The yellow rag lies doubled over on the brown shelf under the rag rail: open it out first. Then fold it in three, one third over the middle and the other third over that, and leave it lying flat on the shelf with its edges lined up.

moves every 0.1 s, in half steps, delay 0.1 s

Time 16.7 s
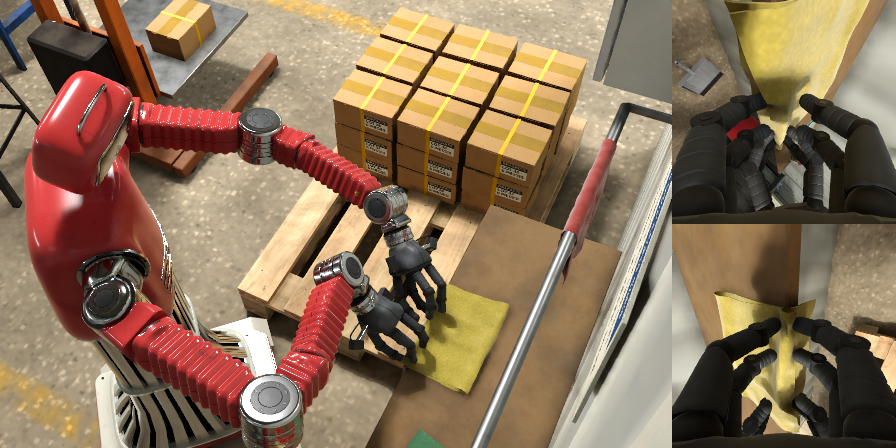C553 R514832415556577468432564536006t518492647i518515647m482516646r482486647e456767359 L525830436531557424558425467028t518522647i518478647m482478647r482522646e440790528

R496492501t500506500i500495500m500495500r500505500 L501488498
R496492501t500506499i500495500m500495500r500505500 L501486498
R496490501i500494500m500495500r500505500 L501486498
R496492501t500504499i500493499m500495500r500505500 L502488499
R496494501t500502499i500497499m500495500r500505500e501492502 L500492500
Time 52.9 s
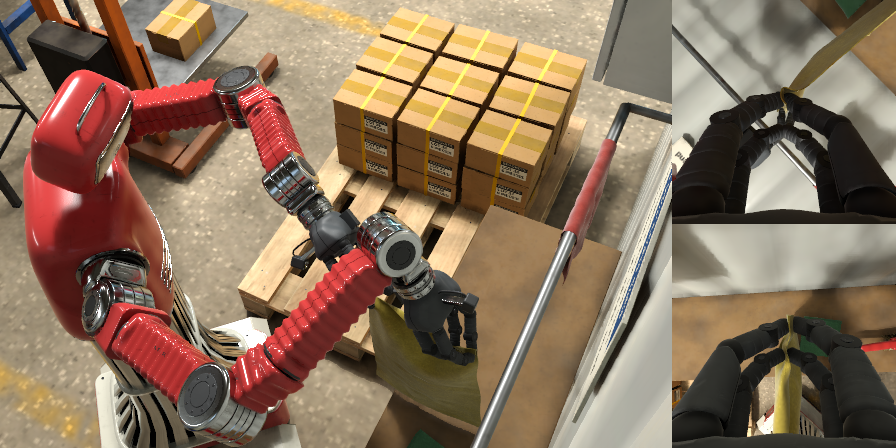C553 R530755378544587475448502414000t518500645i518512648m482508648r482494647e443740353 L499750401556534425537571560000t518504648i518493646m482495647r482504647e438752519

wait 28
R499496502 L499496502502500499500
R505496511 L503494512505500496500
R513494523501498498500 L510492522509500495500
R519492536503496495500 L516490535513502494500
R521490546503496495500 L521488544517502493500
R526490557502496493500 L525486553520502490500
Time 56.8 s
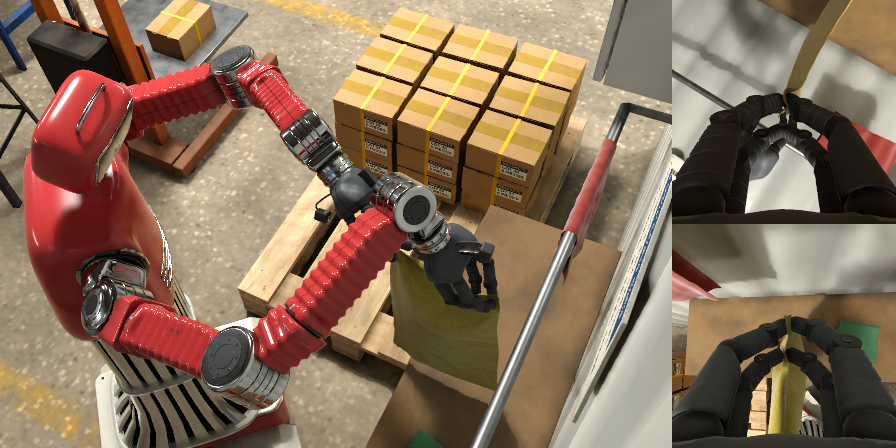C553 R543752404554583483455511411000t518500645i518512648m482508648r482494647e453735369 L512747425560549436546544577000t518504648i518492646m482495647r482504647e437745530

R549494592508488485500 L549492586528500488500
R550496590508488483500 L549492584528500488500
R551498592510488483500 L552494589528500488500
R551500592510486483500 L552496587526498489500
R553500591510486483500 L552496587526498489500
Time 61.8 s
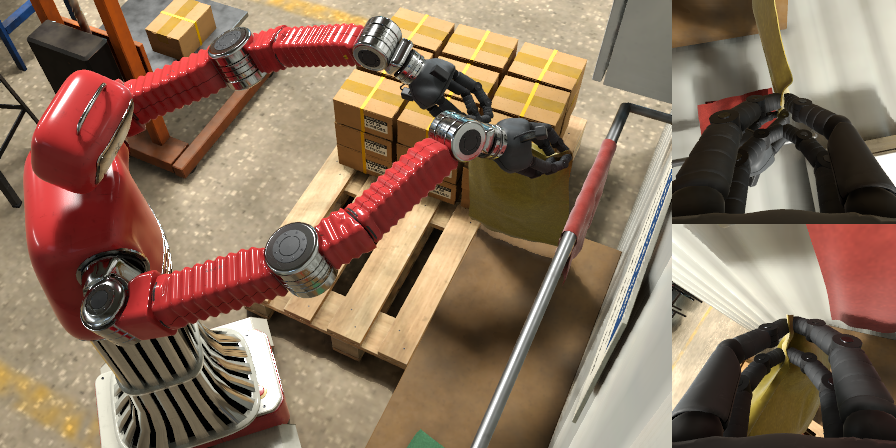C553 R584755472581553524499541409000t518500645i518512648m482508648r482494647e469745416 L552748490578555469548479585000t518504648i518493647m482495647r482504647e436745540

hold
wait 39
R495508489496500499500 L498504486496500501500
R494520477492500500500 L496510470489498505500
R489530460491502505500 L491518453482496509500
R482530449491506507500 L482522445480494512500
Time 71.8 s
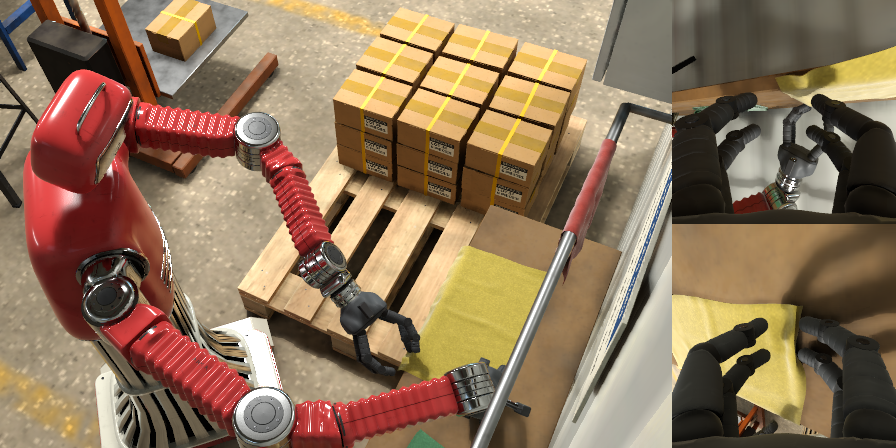C553 R548829389523591534459541419029t518478647i518523647m482523647r482477647e453771356 L507826408559551437577489563051t518533647i518466646m482467646r482533646e440785520

R494498493488502510500 L476504511536538459500e507456509
R496498495490502507500 L482506511541542455500e504448505
R497496497491500507500 L486510510543542453500e501448498
R498498499493500506500e511490518 L492512508543542453500e501466496
R500498500493500506500 L496512509541542453500e500486500
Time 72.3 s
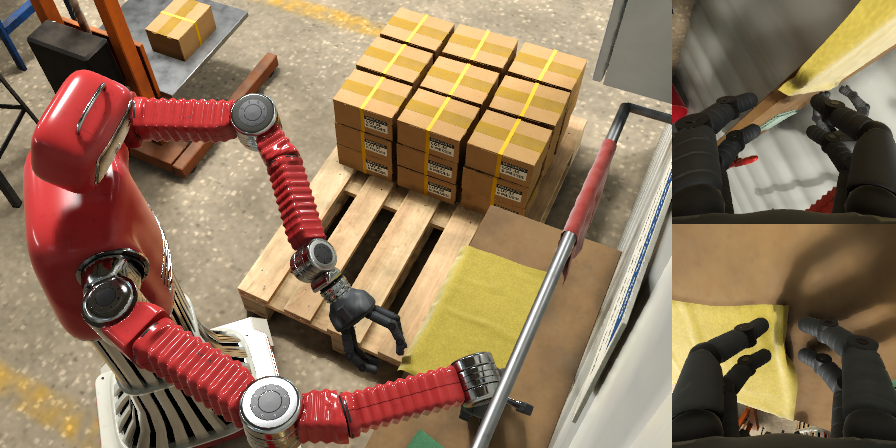C553 R547829387516596524455529416028t518478647i518522647m482522647r482478647e457768360 L501829411556551435577439519051t518533647i518466646m482467646r482533646e441772522

R501498502495502505500 L502510508538538458500e499500504
R498498501497502505500 L506510507533534464500e500504500
R498498499 L509510504527526470500e500504494
L508508500519520478500e500504492
L506502500511510489500
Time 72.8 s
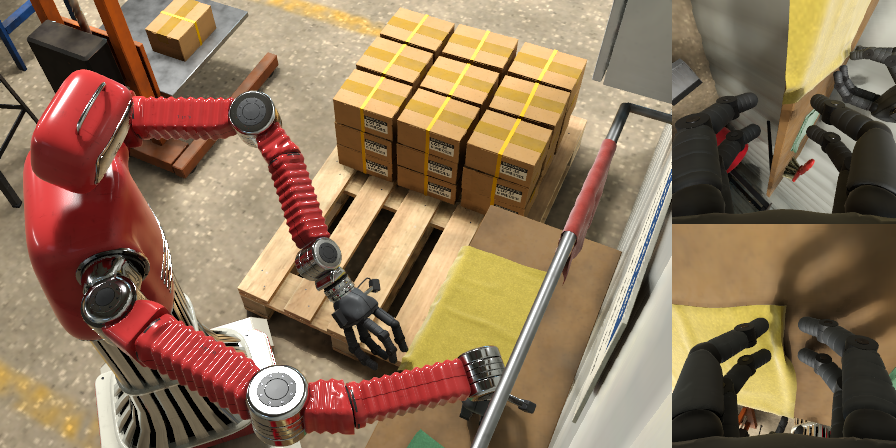C553 R547829387512597521453525415028t518478647i518522647m482522647r482478647e459767363 L503833413553553434552418476051t518533647i518466646m482467646r482533646e441772522

hold
hold
hold
L498498499e501516504
Le500534515
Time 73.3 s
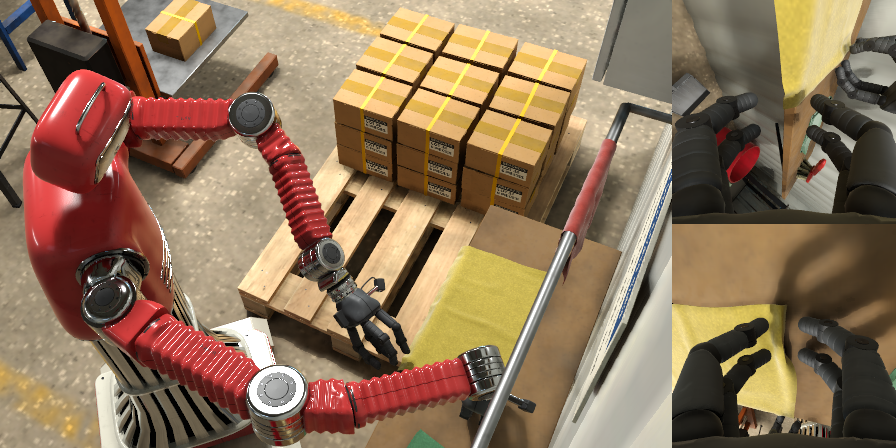C553 R547829387512597521453525415028t518478647i518522647m482522647r482478647e459767363 L504833413553554434549417472051t518533647i518466646m482467646r482533646e441772522

Le499548519
Le497552519
Le496556514
Le493558512
Le490558509
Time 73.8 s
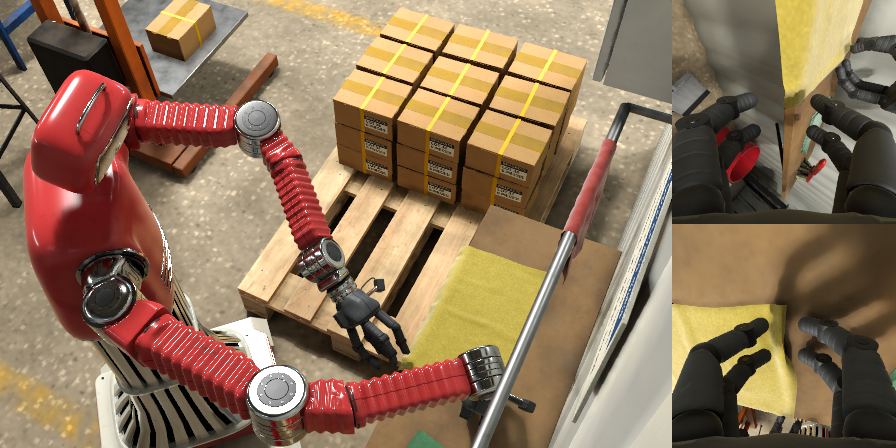C553 R547829387512597521453525415028t518478647i518522647m482522647r482478647e459768363 L504833413553554434549418472051t518533647i518466646m482467646r482533646e440783525

R498498501499500502500 L498498499t500499500m500501500r500499500e488560503
R500500500491500507500 L501498489498500499500t500496500i500504500m500504500r500496500e490542493
R501502502480500512500 L505502480t500495500m500505500r500495500e494522479
R501502504477500513500 L509502474t500495500i500505500r500495500
R499506502475500513500 L514500475t500495500i500504500m500505500r500495500
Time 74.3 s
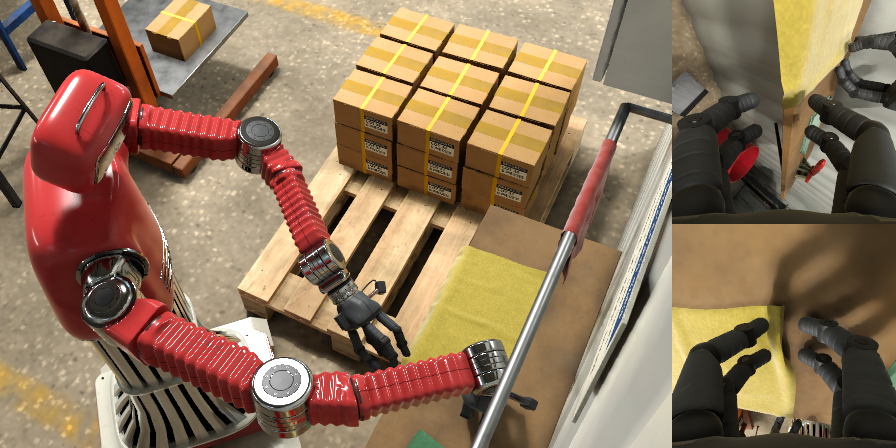C553 R547830387507599513452514413028t518478647i518522647m482522647r482478647e463767370 L505834410553553434549417472044t518529647i518469646m482471646r482529647e438794522

R498506501480500512500 L517498481i500505500r500496500
R498504501488500508500 L515498486i500503500
R498502501493500504500 L508498492t500492498i500511497m500511497r500489497
Lt500499500i500501500m500501500r500499500
L499496498t500501501r500502501
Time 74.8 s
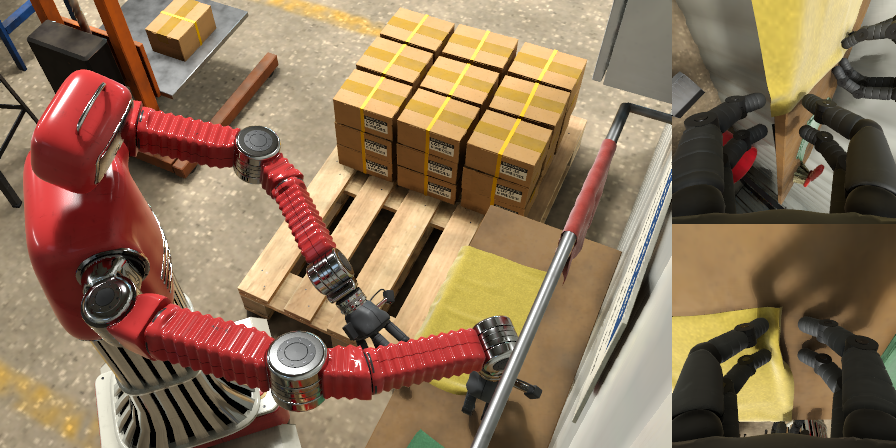C553 R547832387500600500451500413027t518478647i518522646m482522646r482478646e466767377 L508834406553553434549417473031t518523646i518476646m482476646r482523646e438793517

Lt500504501
Rt500501500i500499500m500499500r500501500 Lt500500501i500499501m500499501r500500501
R500500500t500504500i500496500m500496500r500504500 L498496501t500495500i500504501m500504501r500495500
R501500504t500505500i500495500m500495500 L496492501i500504500
R502500506t500504500i500495500m500495500r500504500 L496490501t500494500i500505500m500505500r500494500
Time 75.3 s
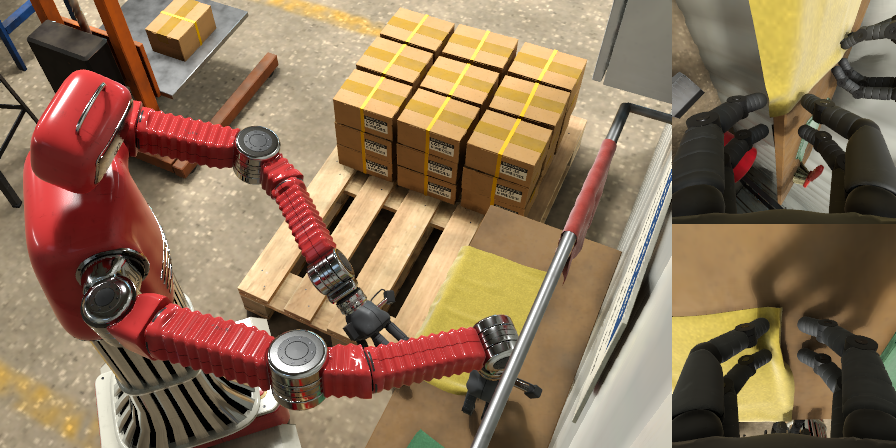C553 R547832387499600500451500413023t518481646i518520646m482520646r482480646e466767378 L508834406553553434549417473028t518521647i518477647m482478647r482522647e438793517

R501500504t500504500i500495500m500495500r500504500 L494490502t500494500i500506500m500506500r500495500
R501500504t500504500i500495500m500495500r500504500 L496492501t500494500m500506500r500495500
R502500506t500504500i500495500m500495500r500504500 L496492501t500494500i500505500m500506500r500494500
R502500506t500504500i500495500m500495500r500504500 L496492501t500494500i500506500m500506500r500494500
R501498504t500504501i500495500m500495500r500504501 L496492501t500494500i500506500m500506500r500494500
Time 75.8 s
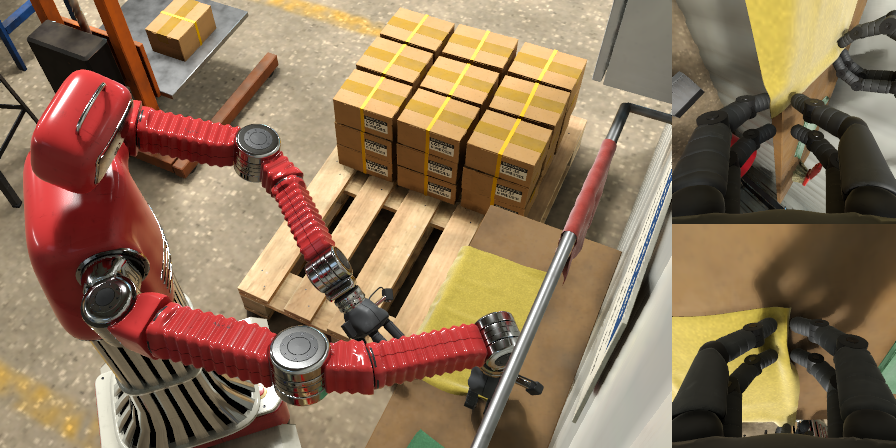C553 R548832389499600500451499413008t518488646i518512647m482513647r482487646e467767380 L507832407553553434549417473012t518512647i518484647m482486647r482514647e438793518

R501498504t500503501i500495500m500495500r500503501 L496492501t500494500i500506500m500506500r500494500
R502498506t500504500i500495500m500495500r500504500 L498492501t500494500i500506500m500506500r500494500
R501496504t500505500i500495500m500495500r500505500 L500492500t500494500i500506500m500506500r500494500
R499494502t500505500i500494500m500495500r500505500 L500492500t500494499i500506499m500506499r500494499
R498494501t500506500i500493499m500494500r500506500 L498492499i500508499m500507499r500493499
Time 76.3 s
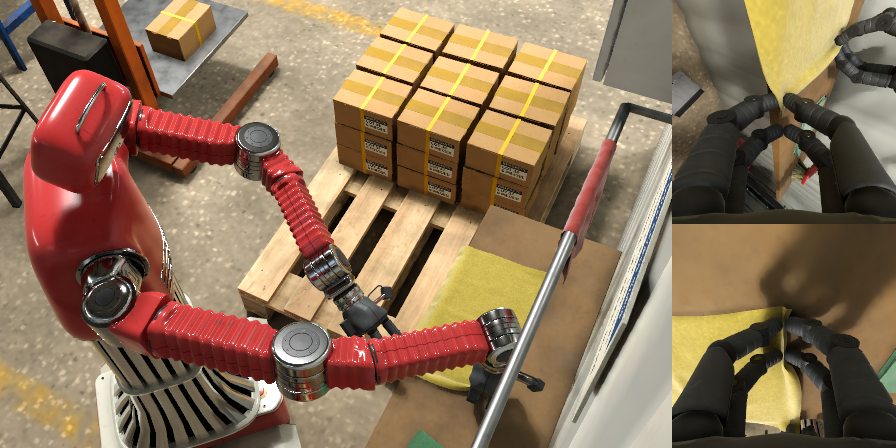C553 R549831390499600500451499413001t518492647i518509648m482508647r482491647e468767381 L507831407553553434549417473000t518505648i518490648m482493648r482507648e438792519

R498492499t500502499i500497499m500493499r500507499 Lt500492496i500510496m500508496r500492496
Rr500509498 Lt500481490i500526486m500525486r500476486
Rt500514494i500482492m500483492r500517492 Lt500471481i500540473m500538473r500463473
Rt500525487i500467481m500468480r500532480 Lt500467477i500544467m500542467r500458467
Rt500533479i500456467m500456466r500543467
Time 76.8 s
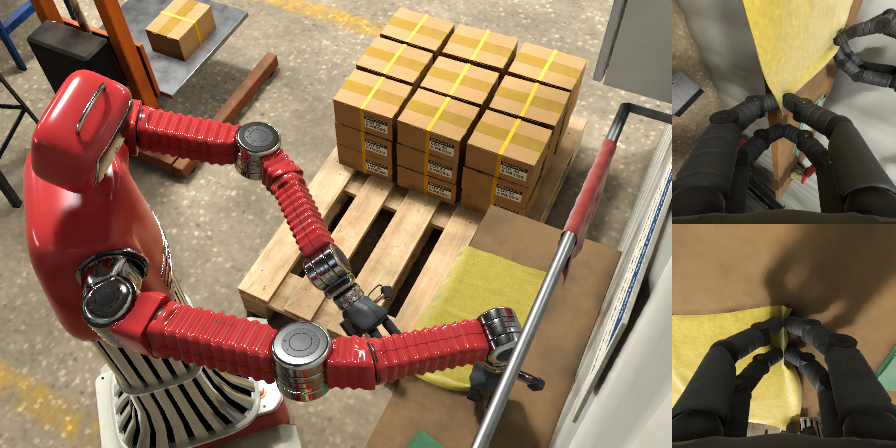C553 R549831390499600500451499413000t518492648i518508648m482507649r482492649e468767381 L507830407553553434549417473000t518504648i518491648m482495647r482505647e438792519

Rt500533478i500455466m500456465r500544466 Lt500468478i500543468m500541468r500459468
hold
Rm500456466r500542467 L501496502502500499500
hold
hold
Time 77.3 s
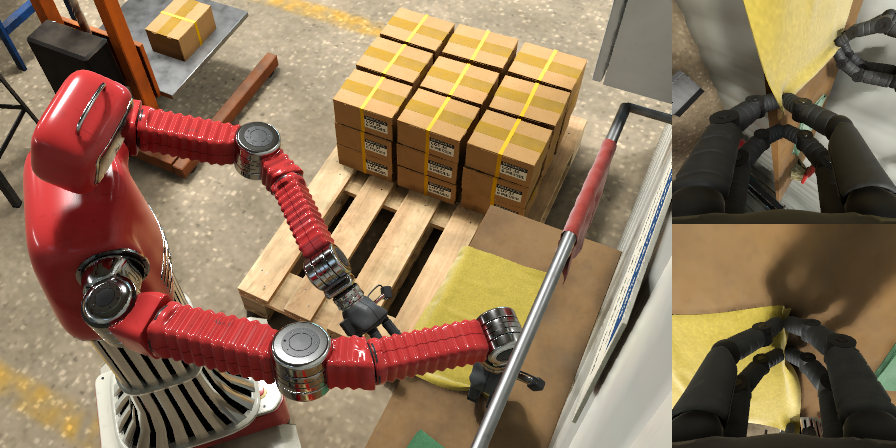C553 R549831390499600499452499412000t518493648i518507648m482508648r482494647e468767381 L507830407553553434549417472000t519503647i518492647m482495647r482504647e439791519

hold
Rr500541469
hold
hold
hold
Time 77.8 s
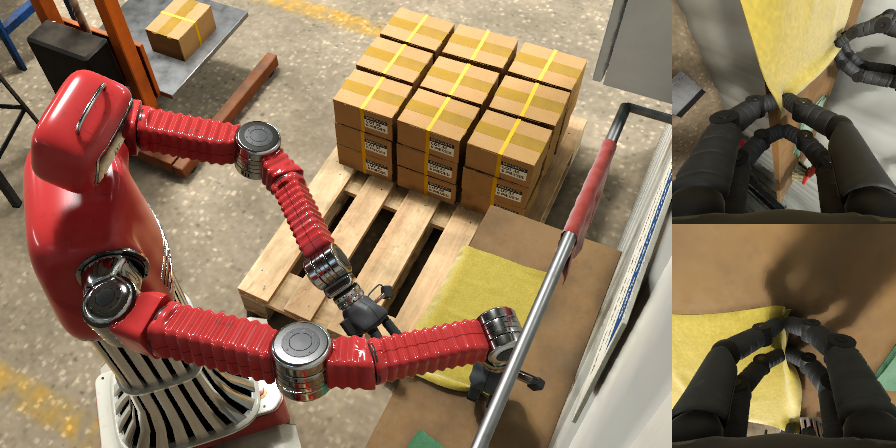C553 R549831390499600500451499413000t518493648i518507648m482508648r482494647e468767381 L507830407553554434549417472000t519503647i518492647m482495647r482504647e439791519

hold
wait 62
R502486506501498498500 L503486503492492508500
R503476510 L507472509485482521500
R506466515503500495500 L509462516477472529500
R507464517502500493500 L512458520474466534500
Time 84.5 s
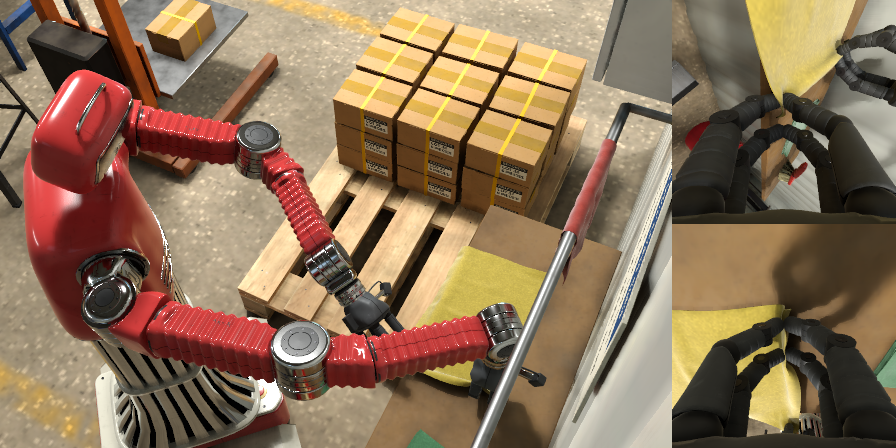C553 R550827392501600501452501412000t518493648i518507648m482508648r482494647e468765381 L509826409554554435561422487000t519503647i518492647m482495647r482504647e438792520

R507464517502500491500 L514460521473464537500e500502506
R505466519502502491500 L516462520471462537500e499502504
R505472519500502492500 L517466522470462535500
R506474521497502490500 L517470524471462537500
R506476521497502490500 L518472526470462535500
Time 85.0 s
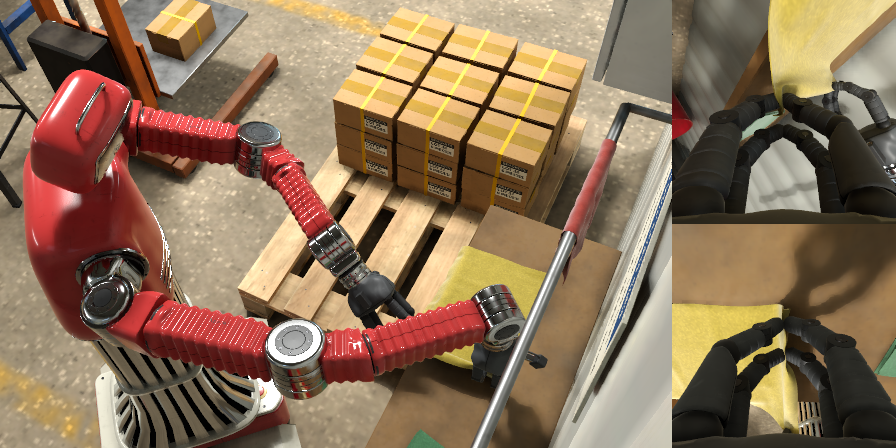C553 R552820397508600501452505413000t518493648i518507648m482508648r482494647e467761380 L513818414557555439580446525000t519503647i518492647m482495647r482504647e438793521

R506478521497502490500 L518474526470460535500
R508480523497500490500 L518478528470458535500
R509484524497500490500 L518480528472460533500
R511488524495500491500 L521486529472460533500
R511490524493500491500 L521490531472460533500e499504502
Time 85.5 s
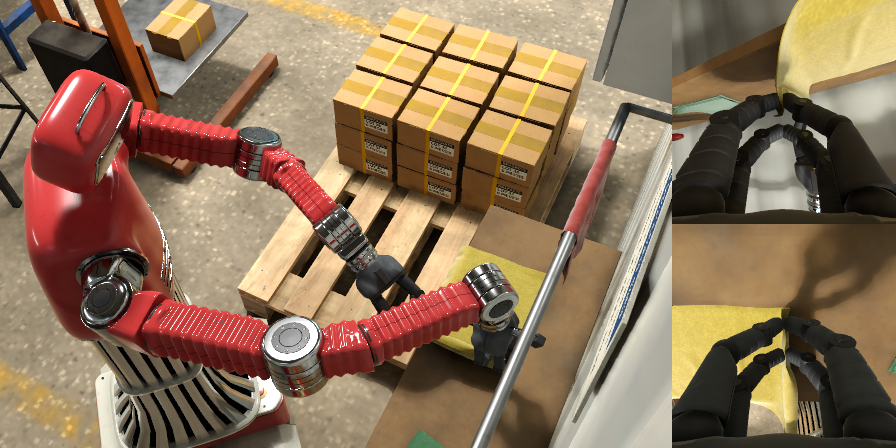C553 R555815403517598498451507413000t518493648i518507648m482508648r482494647e466758380 L519812423560558445573488567000t519504647i518492647m482495647r482504647e437797520

R512492528493500490500 L522494535472458533500e503492510
R513496530493502490500 L521496538471458531500e503494512
R513502530493502490500 L522502540471458529500e498506509
R514508534493502490500 L522510542471458529500e499506513
R517512537493502490500 L525516545471456529500e500502516
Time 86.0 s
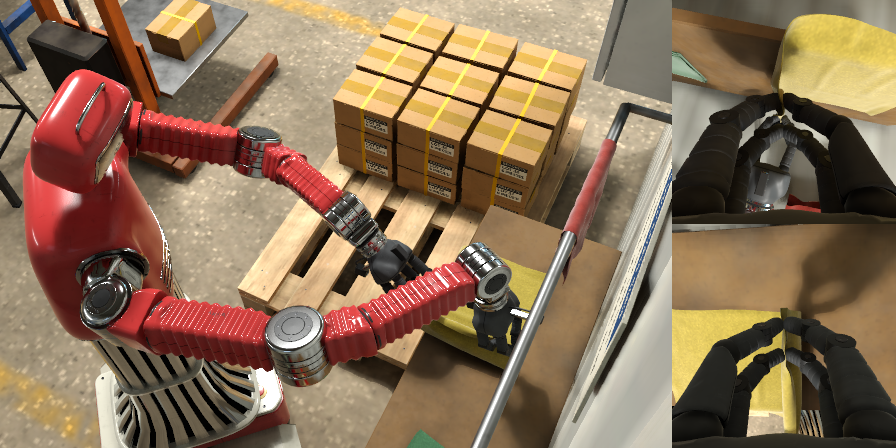C553 R558816410525596492451505413000t518493648i518507648m482508648r482494647e467757383 L524813432562561452545523586000t519504647i518492647m482495647r482504647e438797522

R519516538493502490500 L526522549472456527500e497510513
R519520538493502490500 L527528551472456525500e494522510
R519526538493502491500 L524534549472458525500
R519532536495502491500 L521540546473462522500
R517532532496500493500 L517538539478468517500
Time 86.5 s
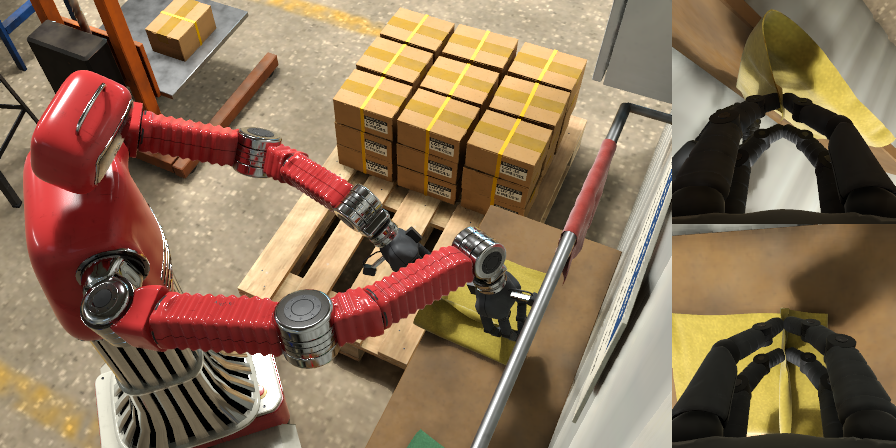C553 R564823421534593485450504414000t518493648i518507648m482508648r482494647e471761394 L532822446565565460498554584000t519504647i518492647m482495647r482504647e436802526

R511528526496500495500 L513534532483474513500
R507520519 L510526522488482510500
R503510510499500498500 L505512511493490504500
L499502502i500542469
hold
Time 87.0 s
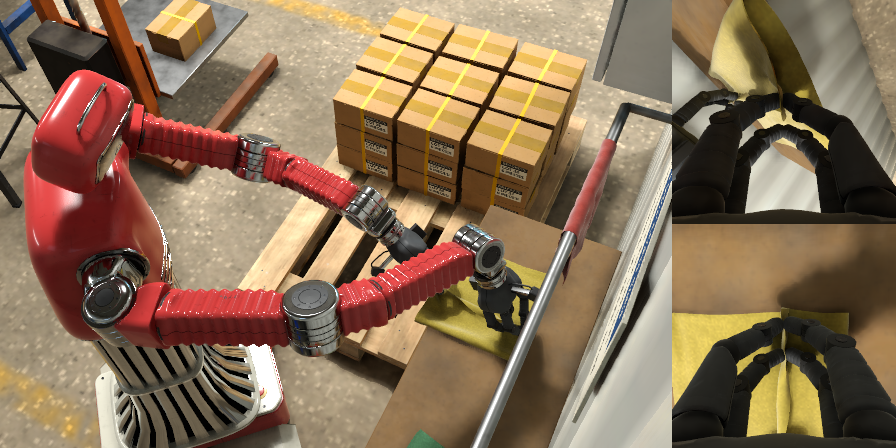C553 R567828425536592484450504414000t518493648i518507648m482508648r482494647e472764399 L534829452566566463482561577000t519504647i518492647m482495647r482504647e435806526

hold
R500496500
hold
hold
hold
hold
